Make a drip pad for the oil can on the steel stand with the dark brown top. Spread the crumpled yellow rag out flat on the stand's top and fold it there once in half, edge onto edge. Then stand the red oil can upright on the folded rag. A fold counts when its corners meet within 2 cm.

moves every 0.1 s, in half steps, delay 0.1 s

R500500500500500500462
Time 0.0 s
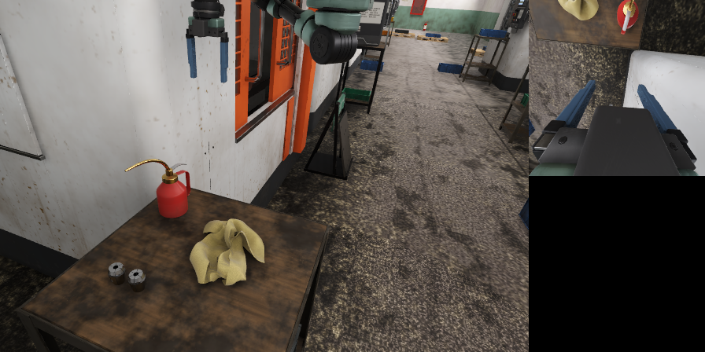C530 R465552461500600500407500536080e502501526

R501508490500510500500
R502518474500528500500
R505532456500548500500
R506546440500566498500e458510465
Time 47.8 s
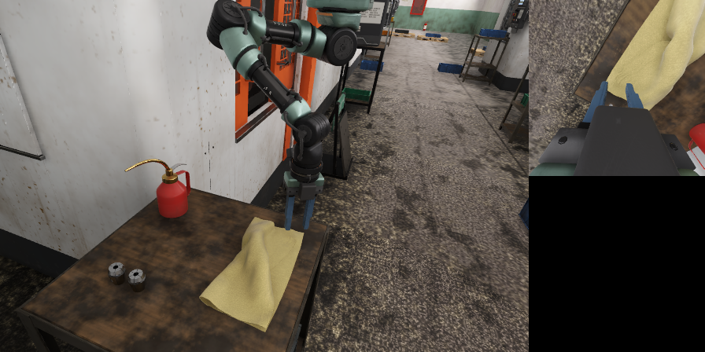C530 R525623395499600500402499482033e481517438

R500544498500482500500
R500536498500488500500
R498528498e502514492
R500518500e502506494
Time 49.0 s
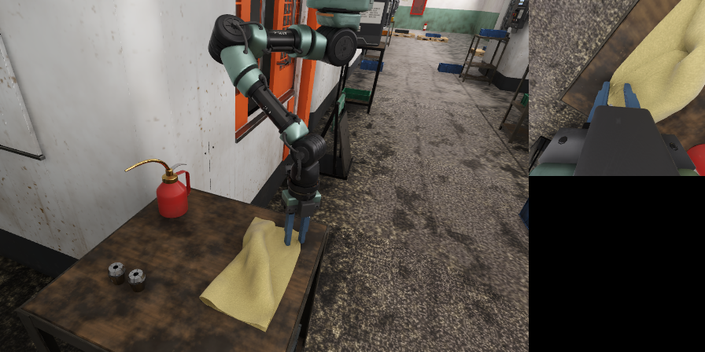C530 R525633394498600500404498471022e482524435

R500502502500500500496
hold
R500502502500500498496
hold
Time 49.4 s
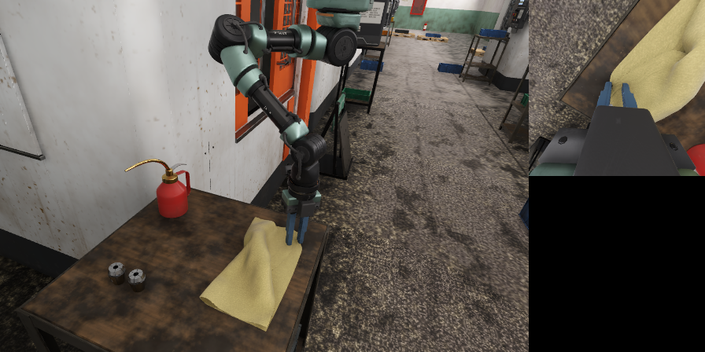C530 R525633394498600499404498471015e482524435

R502502500500500500496
hold
R502502500502500500497
hold
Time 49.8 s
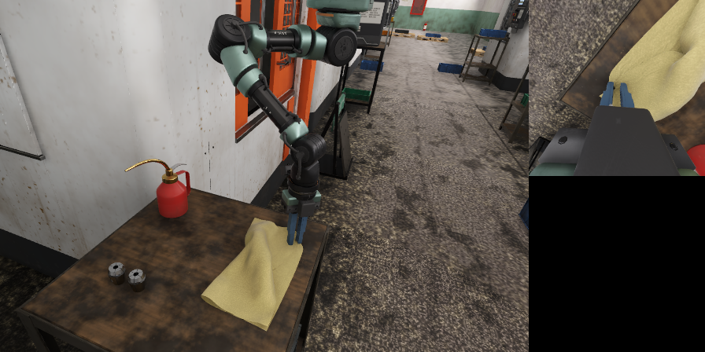C530 R525633394498600499404498471009e482524435

R500502500500502500497
hold
R500502502500500498497
hold
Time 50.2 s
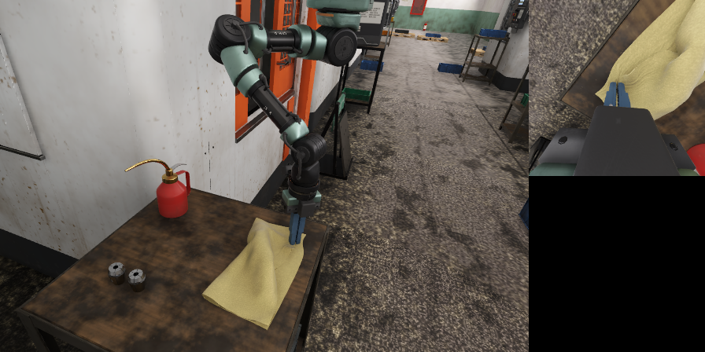C530 R525633394498600499404498471002e482524435

hold
R500502500500500500506
hold
hold
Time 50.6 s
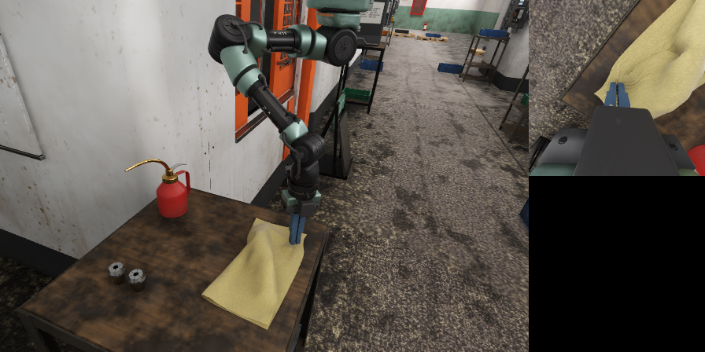C530 R525633394499600499404499471002e481524435

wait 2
R496476504500500504500
R493452510498500508500
R495440518493498516500
R499444522491492523500
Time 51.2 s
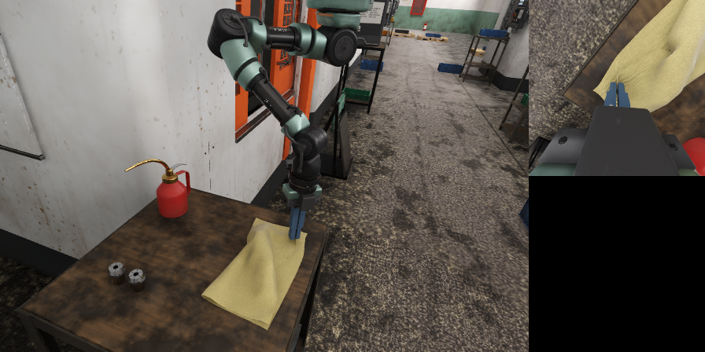C530 R525628395496600498404496471002e481520437

R508474525490488533500e529474458
R519502523490486539500e547508423
R519520513490488535500e547534421
R516528505490494525500e544544435
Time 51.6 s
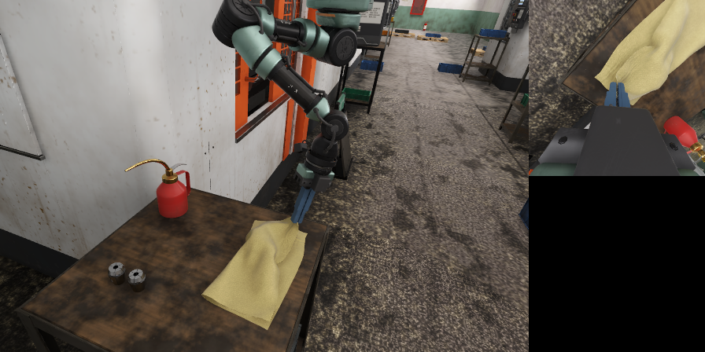C530 R526621400473596489411471464002e487515429

R510530503493498520500
R506528500493498516500
R504518500495500510500
hold
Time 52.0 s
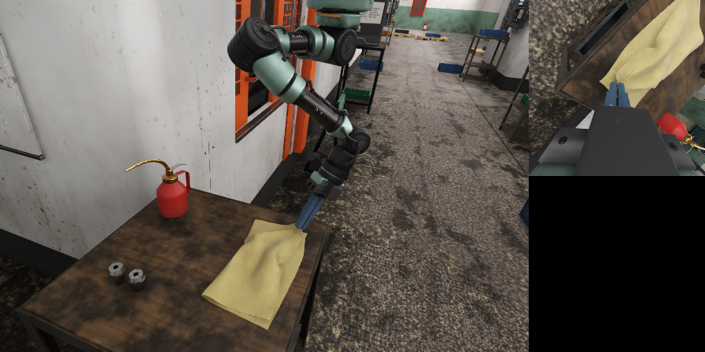C530 R529627401458589481419454464002e496525417

hold
hold
R500498500500500500532
R502492500
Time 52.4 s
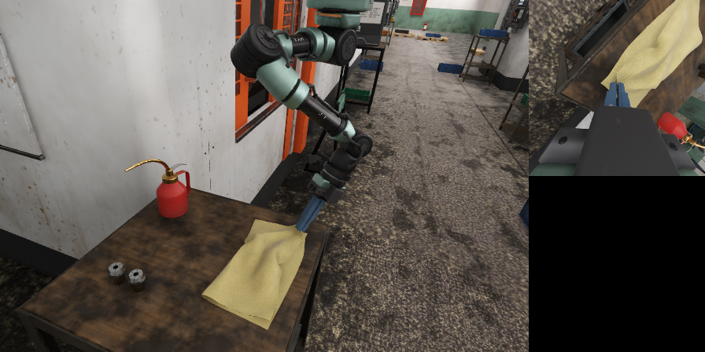C530 R529628401457588481419453465002e497526416

R506474502
R506458500502498496500
R495454484511492485500
R480458467522484473500
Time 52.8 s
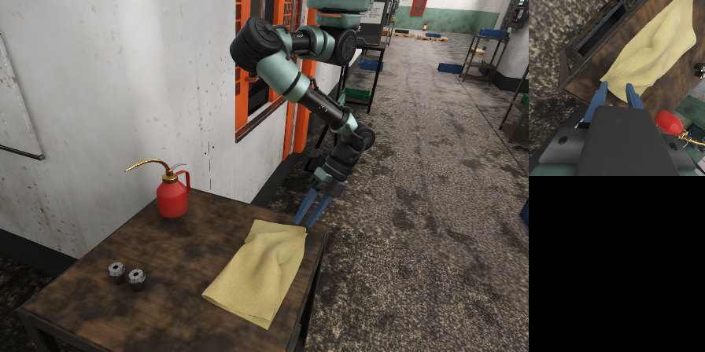C530 R530623401458589481419454464034e496522417

R465472452524478465500
R457488443522474461500
R454498435520466467500e473492544
R450504427516454475500e487514515
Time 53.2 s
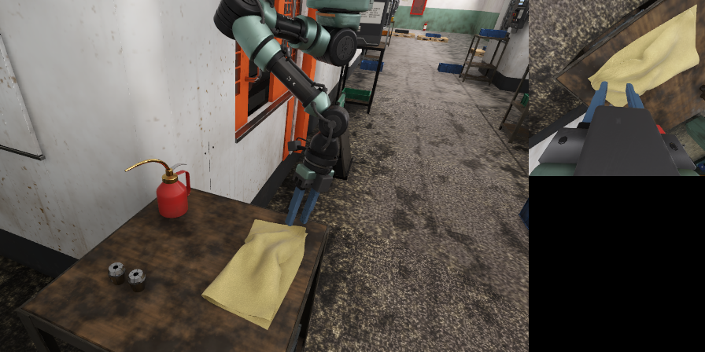C530 R523616391483598493418482446034e485510433

R456506433511454483500e494528498
R467506450507462488500
R478506469502474492500
hold
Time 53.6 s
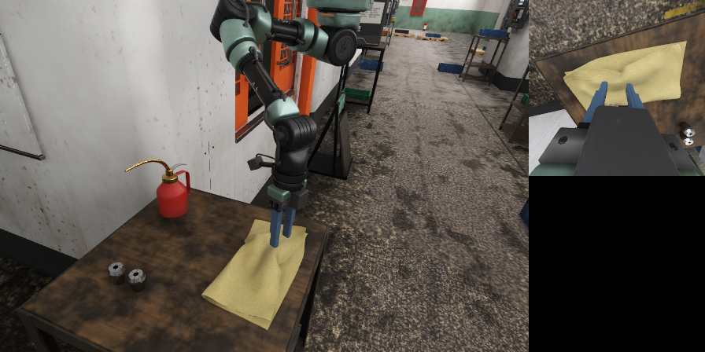C530 R514617377499600500437499422034e484515434

hold
R500500500
hold
R498508500500492500500
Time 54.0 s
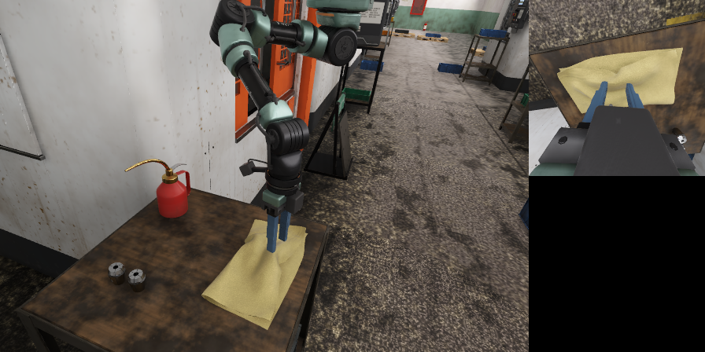C530 R513618375500600500441500419034e483516434

R494524500500480500500
R494534500500476500500
R496534500500478500500
R498532500500482500500e505518488
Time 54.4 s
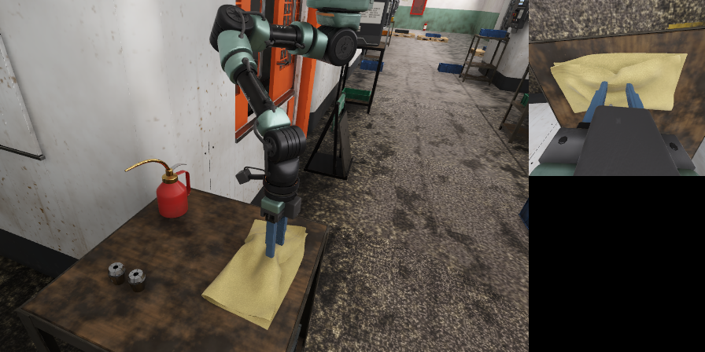C530 R512622375500600500451500413034e483520433

R500530500500488500500
R502526500500492500500
R502522500
R500520498
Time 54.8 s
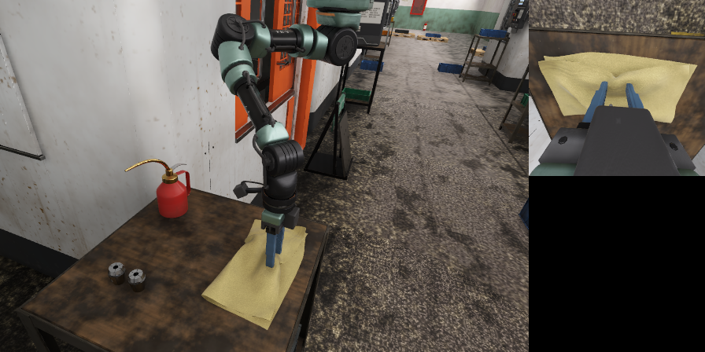C530 R512629375500600500460500408034e484524432

R502520498
R502514500
R500506500
hold
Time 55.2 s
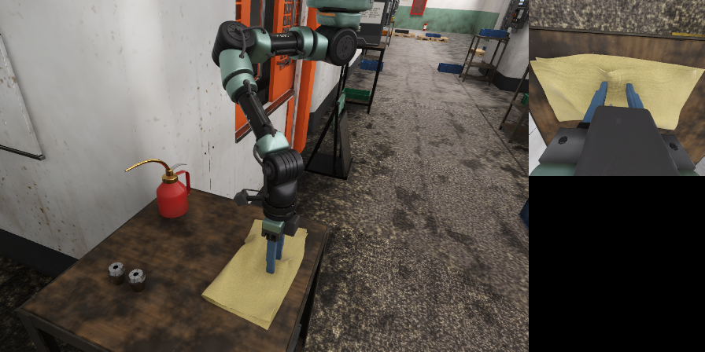C530 R512633375500600500461500408034e484527431

hold
R508484504500496500500
R519470509500492500500
R535480510e506476492
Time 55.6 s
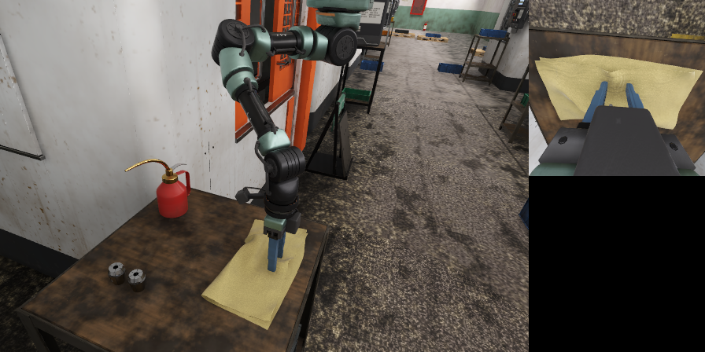C530 R513630376500600500463500407034e484526431

R544500509e513492481
R525514492
R500520472
R485514457
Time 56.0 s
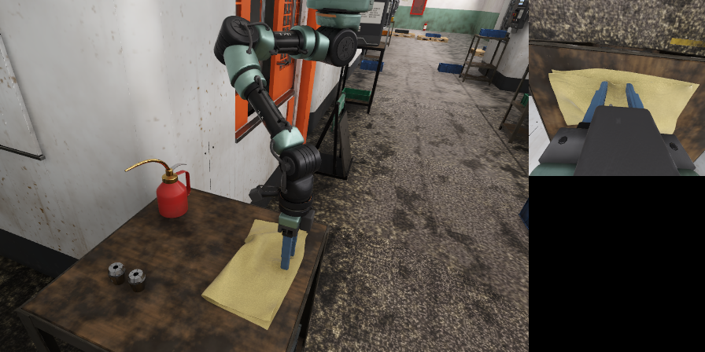C530 R519631375500600500464500407034e486524428

R481504445
R480500441
R480500443e524514471
R483492445
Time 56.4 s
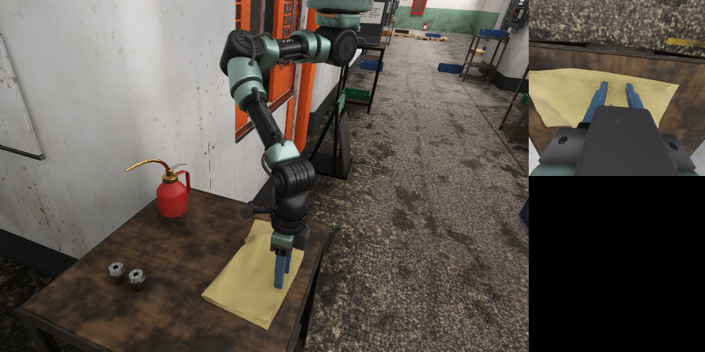C530 R516632363501600500464501407034e489530424

R485486449
R487484455
R490484461
R494498474
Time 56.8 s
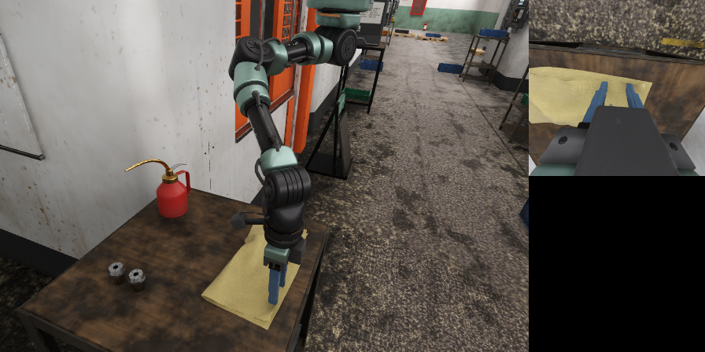C530 R512629352501600500464501407034e495532418

R495512484
R497520492
R498520496
R500514498
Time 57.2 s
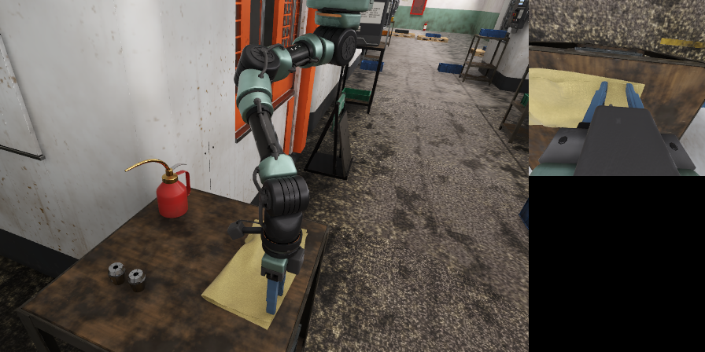C530 R512632349501600500464501407034e498535416

hold
hold
R498478502500502500500
R496452504500504500500e488460507
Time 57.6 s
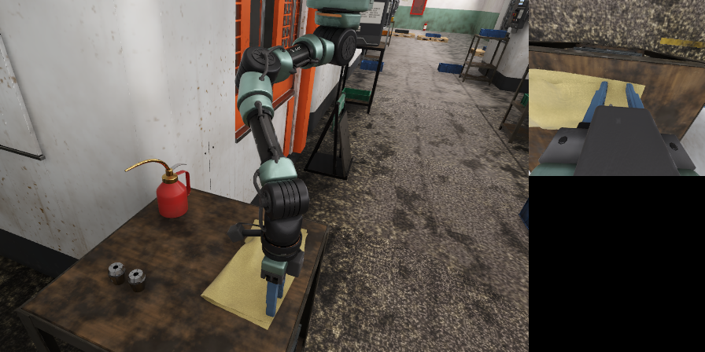C530 R512632349500600500464500407034e498536415

R489430511500508500500
R481420523500516500500
R461422542500532500500
R444428559500546500500e454436563
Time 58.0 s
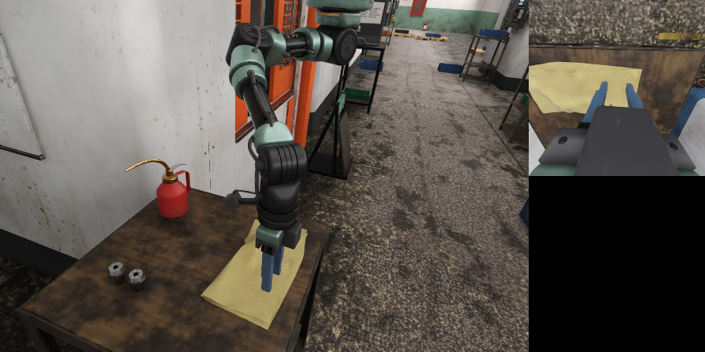C530 R508616353500600499454499411034e493526419

R436434568502552500500e457436573
R435436572502554498500e463444576
R435436570500554498500e471444578
R433436570500552500500e477450579
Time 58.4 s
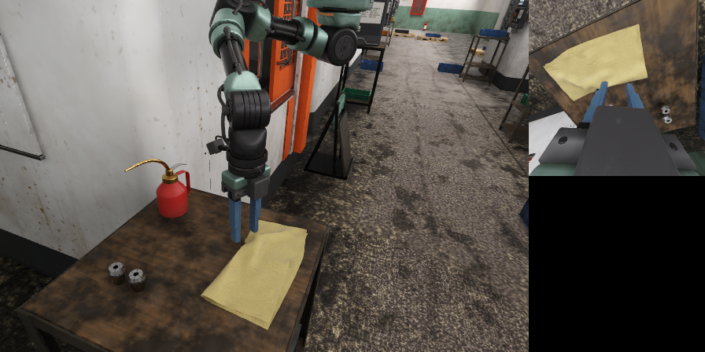C530 R494601368500600499423500436034e483512435

R433438572502552500500e477472583
R433438572502552498500e477492587
R431446574502552500500e481498587
R429454578502554500500e487500583
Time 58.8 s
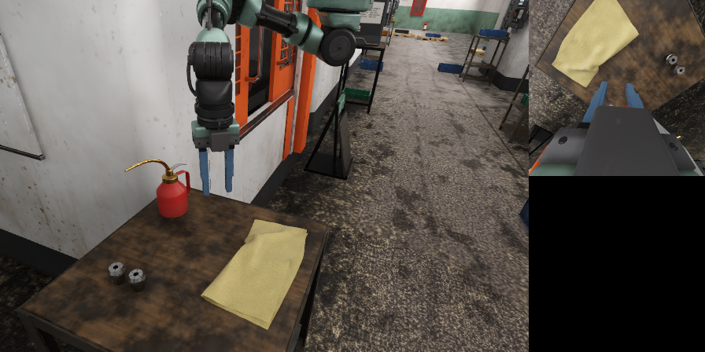C530 R478587383500600499404500472034e478505454

R429466580500554500500e493496580
R429478582500554500500e495508578
R429490584502552500500e497516572
R429500584502550500500e504506564
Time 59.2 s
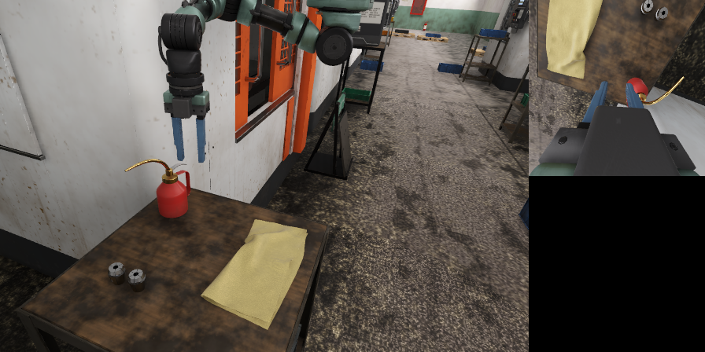C530 R462581402500600499401500514034e475505473

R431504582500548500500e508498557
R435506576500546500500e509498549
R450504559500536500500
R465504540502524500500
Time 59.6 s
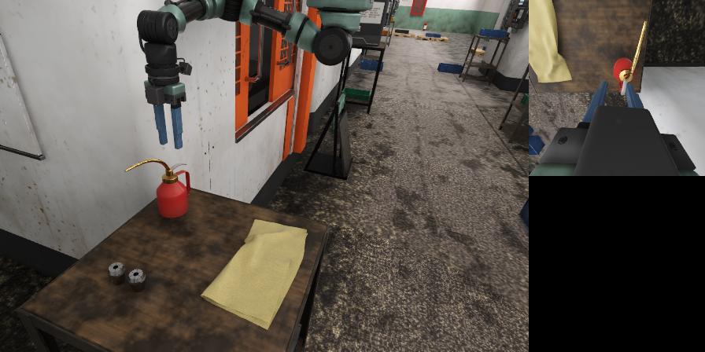C530 R447581419500600499412500548034e477506486

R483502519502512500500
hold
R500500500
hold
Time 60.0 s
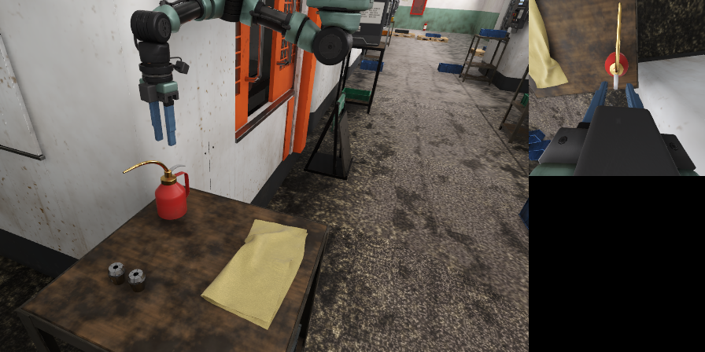C530 R444582422500600500417500555034e477507489

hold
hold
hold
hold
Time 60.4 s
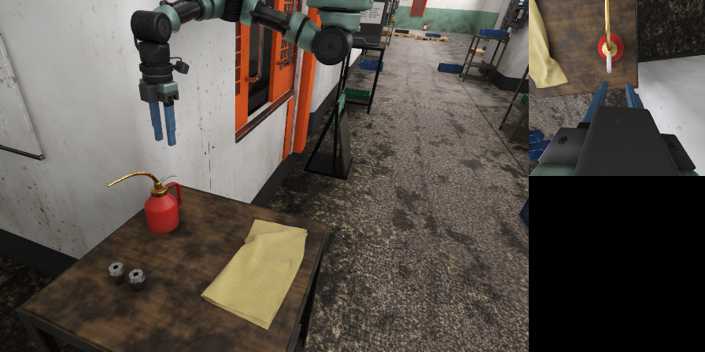C530 R444582422500600500416500555034e477507489

hold
R494500476500500500526
R489502447
R485506423e485514425
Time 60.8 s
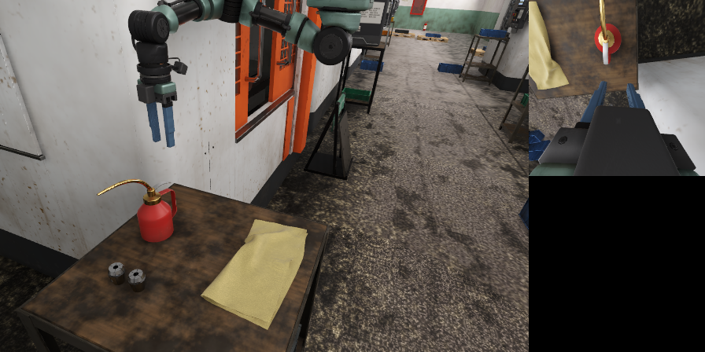C530 R443582419500600500416500555045e476507487

R482512411e487520413
R485534427e491530427
R491558451e493536449
R496560474e496532472
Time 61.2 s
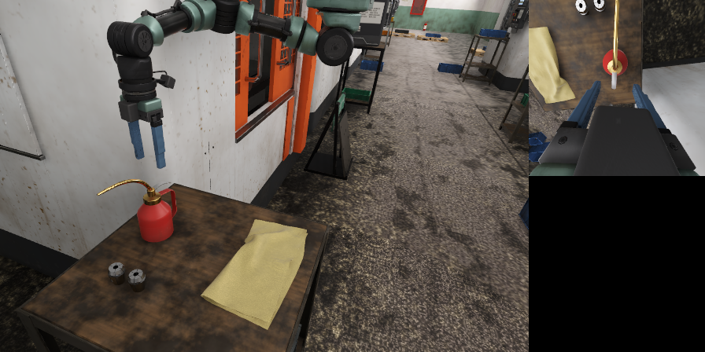C530 R440587402501600501416500555060e474512470

R497548488
R498528496
hold
hold
